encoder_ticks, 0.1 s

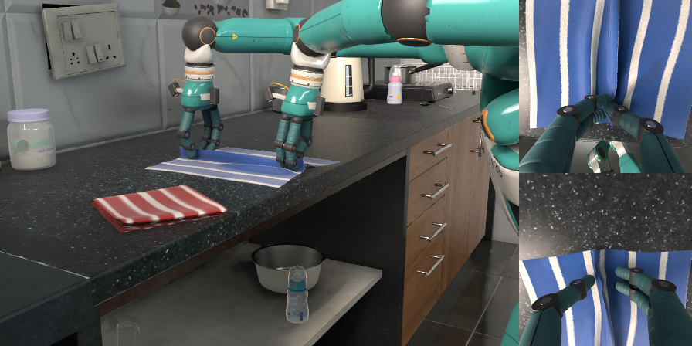R joints 79 82 -49 81 -96 91 -25, 552 -468 863, 3 -10 -99, -72 -69 5, 28, tips 0 -24 145, 12 22 146, -12 22 147. L joints 129 -11 -82 50 -88 78 -48, 397 -305 857, 16 -9 -98, -72 -69 -5, 0, tips 0 7 145, 12 -2 147, -12 -5 145. Torso joints 395. Camera 682 699 1078, -21 -95 -22, -98 22 -1
2952,2985,1486,2975,953,3087,1760,28,0,-24,145,12,22,146,-12,22,147,3516,1919,1112,2613,1044,2931,1504,0,0,7,145,12,-2,147,-12,-5,145,395

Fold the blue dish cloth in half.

2958,2977,1492,2935,982,3104,1727,27,0,-23,145,12,22,147,-12,22,146,3512,1915,1109,2611,1043,2927,1504,0,0,-22,125,12,25,131,-12,18,133,395
